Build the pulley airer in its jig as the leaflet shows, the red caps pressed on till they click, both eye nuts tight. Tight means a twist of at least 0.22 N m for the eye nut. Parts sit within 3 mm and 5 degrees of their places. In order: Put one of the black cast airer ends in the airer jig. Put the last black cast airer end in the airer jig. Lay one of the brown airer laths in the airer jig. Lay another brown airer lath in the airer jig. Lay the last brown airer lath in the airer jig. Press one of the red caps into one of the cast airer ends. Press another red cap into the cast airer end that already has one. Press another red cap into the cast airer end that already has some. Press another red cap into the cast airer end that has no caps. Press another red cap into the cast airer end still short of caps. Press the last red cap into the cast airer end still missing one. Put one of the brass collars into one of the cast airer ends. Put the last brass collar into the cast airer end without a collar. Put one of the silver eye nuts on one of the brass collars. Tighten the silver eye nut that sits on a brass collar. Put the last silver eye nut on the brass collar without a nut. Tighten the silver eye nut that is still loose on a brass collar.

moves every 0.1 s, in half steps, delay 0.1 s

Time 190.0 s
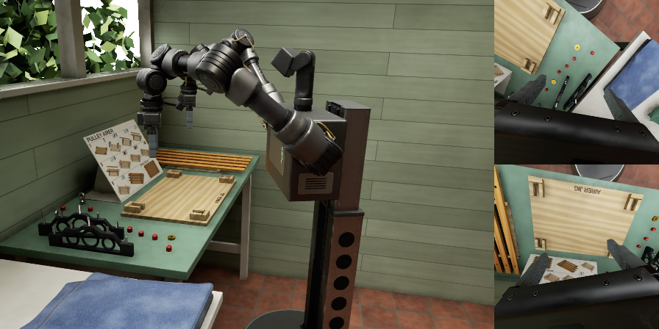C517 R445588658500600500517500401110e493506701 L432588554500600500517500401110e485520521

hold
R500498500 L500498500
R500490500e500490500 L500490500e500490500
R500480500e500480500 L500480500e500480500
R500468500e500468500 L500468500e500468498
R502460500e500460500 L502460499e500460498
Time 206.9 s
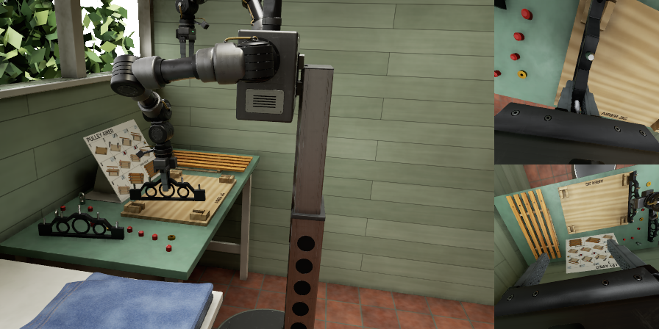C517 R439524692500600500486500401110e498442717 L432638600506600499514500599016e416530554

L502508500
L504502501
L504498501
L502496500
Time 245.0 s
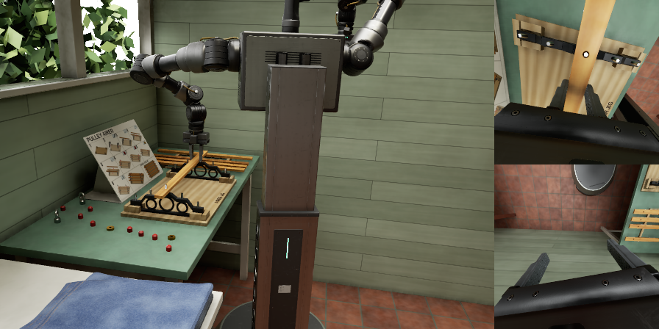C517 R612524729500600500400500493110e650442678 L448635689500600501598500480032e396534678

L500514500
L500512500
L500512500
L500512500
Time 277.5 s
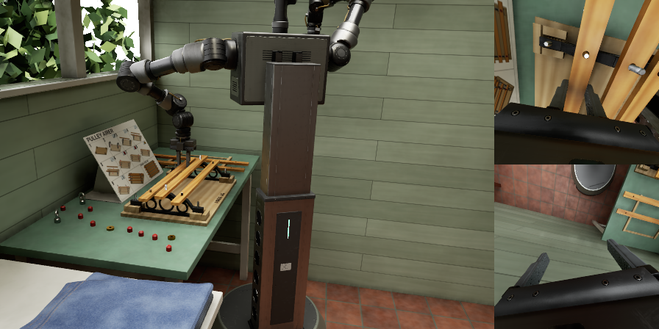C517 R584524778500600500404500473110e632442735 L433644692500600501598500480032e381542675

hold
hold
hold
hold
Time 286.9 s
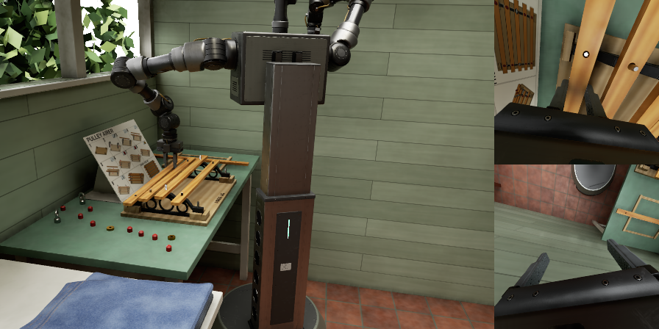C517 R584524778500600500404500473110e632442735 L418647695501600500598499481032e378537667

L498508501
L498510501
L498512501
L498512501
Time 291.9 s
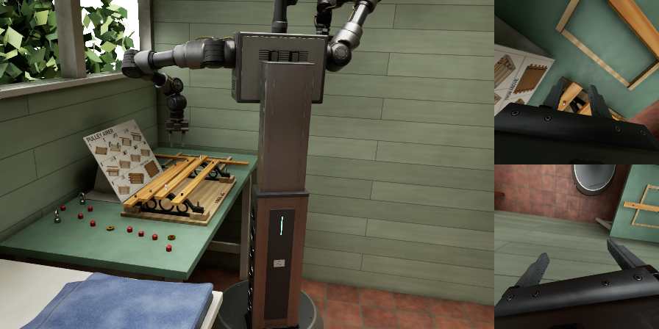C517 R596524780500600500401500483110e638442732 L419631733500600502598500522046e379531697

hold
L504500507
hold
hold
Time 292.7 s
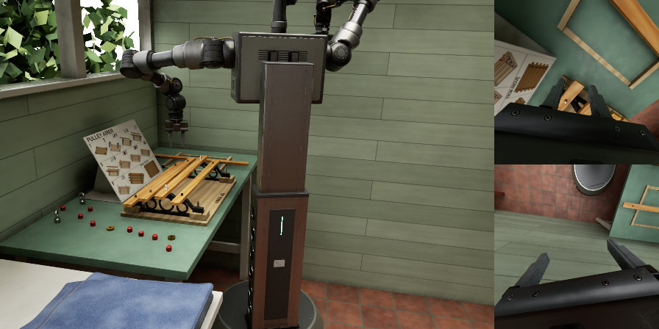C517 R595524779500600500401500483110e638442732 L418631732500600502597500522046e379531697

L486510567498462500500
L477518604498440500500
L469526622498426500500
L463534637500418500500
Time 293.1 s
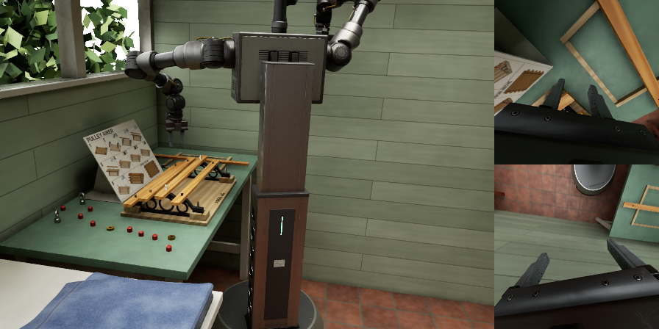C517 R595524780500600500401500483110e638442732 L416634746500600501588500548046e382532703

L461540639500414500500
L462550633500414500500
L465556621500418500500
L469560597500430500500
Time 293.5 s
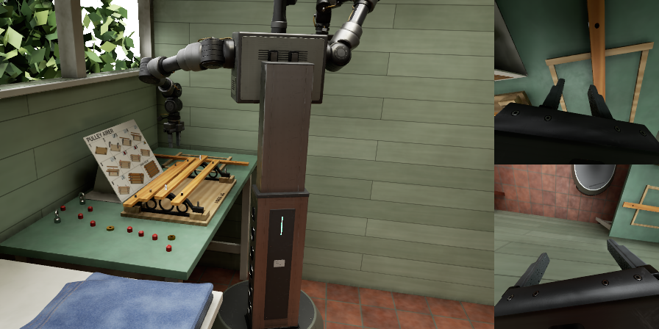C517 R595524780500600500401500483110e638442732 L408642771500600500549500587046e393539720

L475556570502446500500
L485542538501470502500
L492526515501488502500
L495514503
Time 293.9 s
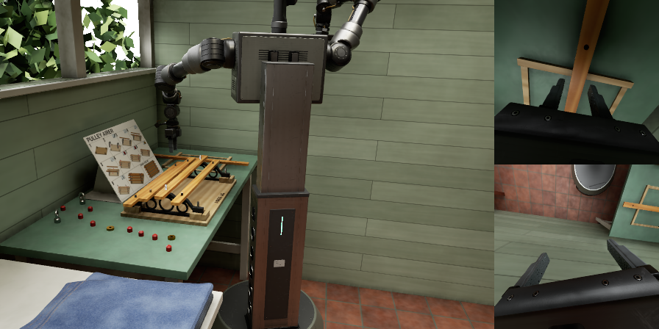C517 R595524780500600500401500483110e638442732 L405651783501600500520500598046e407548732

L496508499
L500504500
L500504500
hold
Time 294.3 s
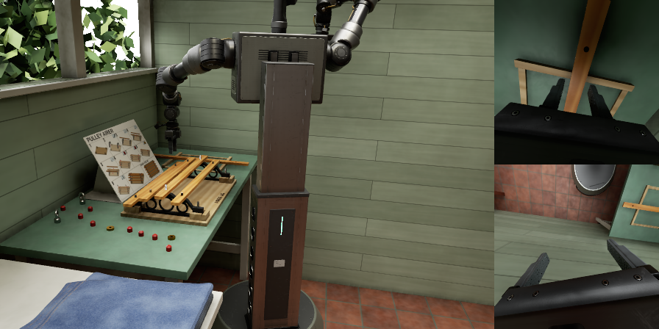C517 R595524780500600500401500483110e638442732 L404653783500600500519500598046e409550733

hold
hold
L495514503
L493530504
L493542504
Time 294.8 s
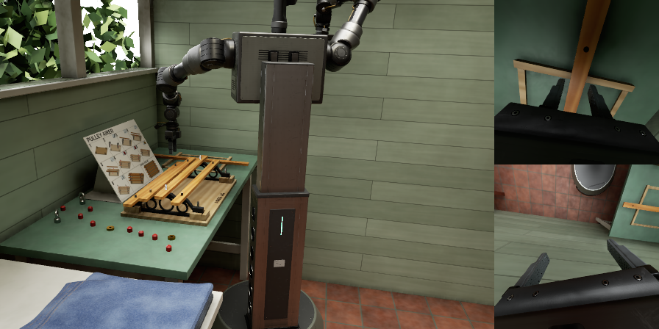C517 R595524780500600500401500483110e638442732 L404654784500600500519500598046e410550733

L495540503
L498526501
L500512502
hold
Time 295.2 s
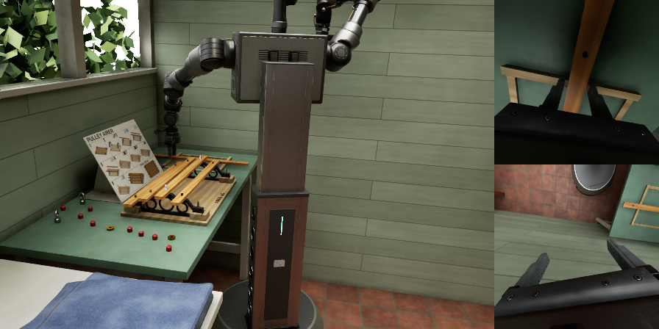C517 R595524780500600500401500483110e638442732 L403661784500600500519500598046e417556736

L500500498502500500460
L498498500502500500460
L498500500500500500460
L500500500500500500468
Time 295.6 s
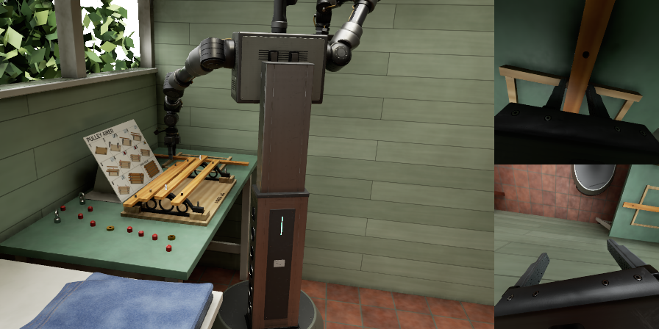C517 R595524780500600500401500483110e638442732 L403661784500600501519499598032e416556736

L502500500
hold
hold
hold
hold
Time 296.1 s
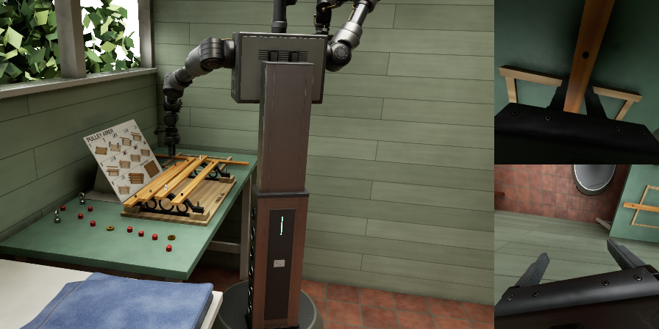C517 R595524780500600500401500483110e638442732 L403661784500600501519499598032e416556736

hold
hold
hold
L500502500
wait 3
L504486499
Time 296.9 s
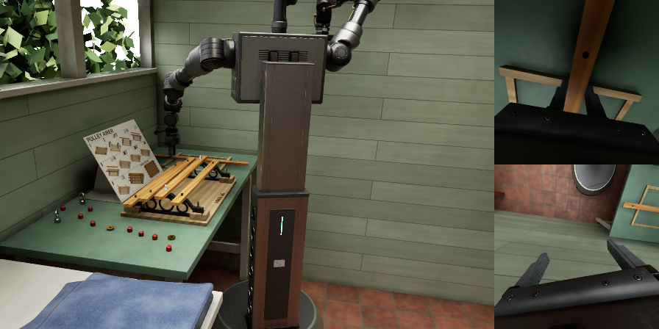C517 R595524780500600500401500483110e638442732 L403661784500600501519499598032e417556736

L514470495500506500500
L537450484500520500500e438452475
L564438466499536498500
L589428453499548498500
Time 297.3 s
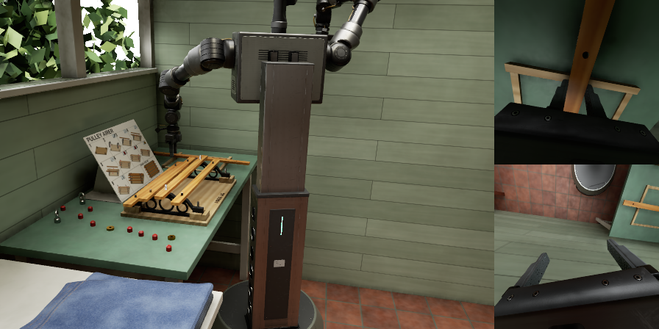C517 R595524780500600500401500483110e638442732 L406657784499600501524499597032e410552733

L602424444499554498500
L608428443499558498500
L608434441499558498500
L609438440497558497500
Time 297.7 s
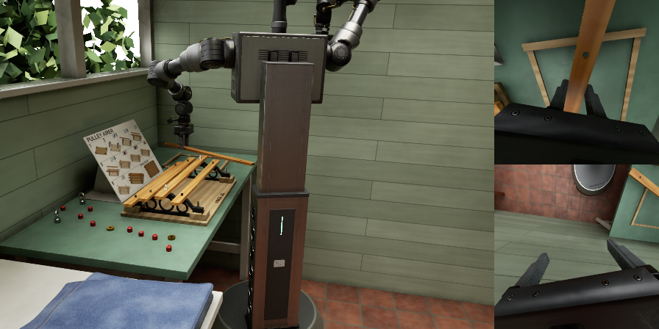C517 R595524780500600500401500483110e638442732 L423643774499600501555499583032e400542727

L609438440496558499500
L608442435496558499500e514474526
L608444433498558500500e527462541
L607454431498558500500e541460553
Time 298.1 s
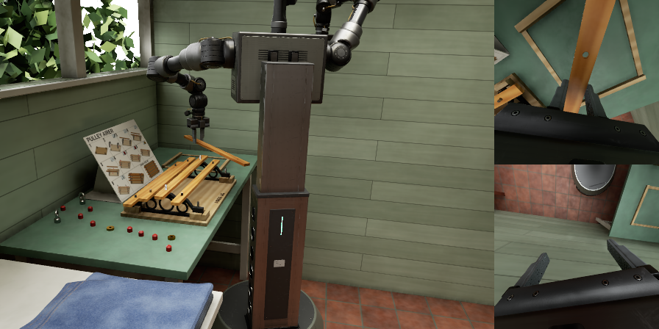C517 R595524780500600500401500483110e638442732 L444631763499600501583500556032e400537730

L604462432496556499500e557454565
L585474444496546499500e556466557
L563480459496534499500
L534490477498518500500
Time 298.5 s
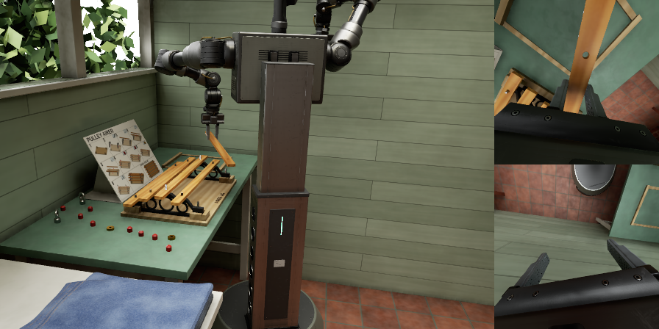C517 R595524780500600500401500483110e638442732 L463624750500600501597500524032e409529740

L515496489498508500500
hold
hold
hold
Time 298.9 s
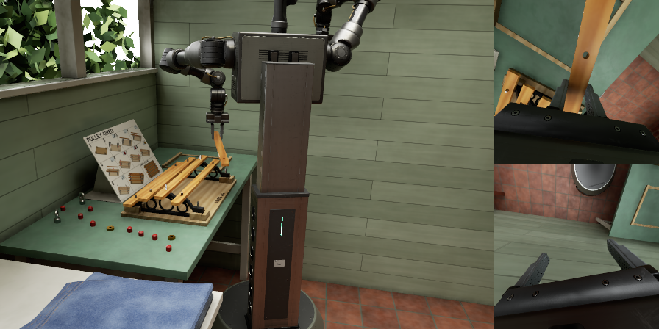C517 R595524780500600500401500483110e638442732 L467623747500600501599500515032e413529743

L500500500498500500500 B497500500
B488500500
B475500500
B461500502
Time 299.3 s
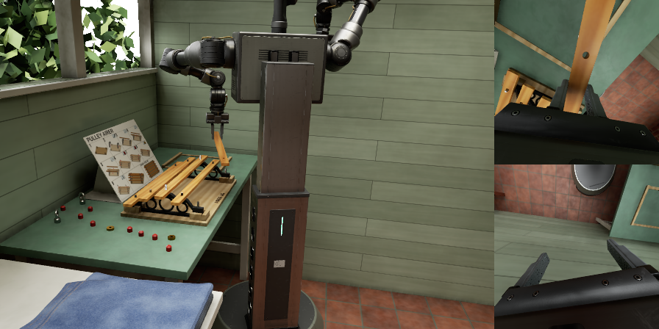C517 R596525779500600500401500484110e639442730 L468623747500600500599500515032e413529741

B450499505
B442499504
B437499502
B435500500
